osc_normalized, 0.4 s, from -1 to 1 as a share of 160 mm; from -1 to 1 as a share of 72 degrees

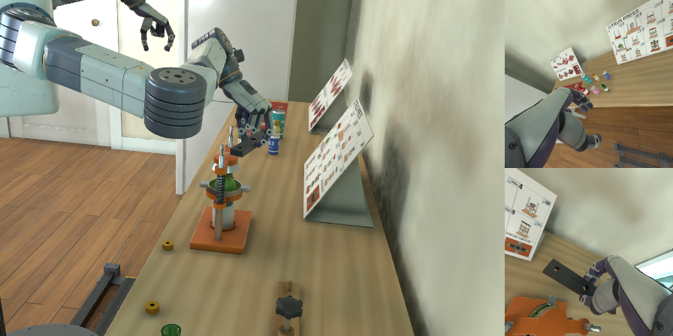R 521 -297 274, 0 -1 -100, 65 -76 1, 24, tips 15 27 124, 24 66 126, 6 66 125, -10 42 56, -22 42 51. L 471 328 383, 0 0 -100, -100 0 0, 52, tips 15 -13 124, 24 -80 125, 7 -80 125, -10 -40 66, -21 -39 60. Base. Camera 35 -1243 636, 43 82 -38, 90 -44 7

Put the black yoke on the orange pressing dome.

[-0.193, 0.316, 0.113, 0.001, -0.003, 0.200, 0.81, 0.000, 0.000, 0.000, 0.000, 0.000, 0.000, 0.000, 0.000, 0.000, 0.000, 0.000, 0.000, 0.000, 0.000, 0.000, 0.000, 0.000, 0.000, 0.000, 0.000, 0.000, -0.09, 0.000, 0.000, 0.000, 0.000, 0.000, 0.000, 0.000, 0.000, 0.000, 0.000, 0.000, 0.000, 0.000, 0.000, 0.000, 0.000, 0.000, 0.000]
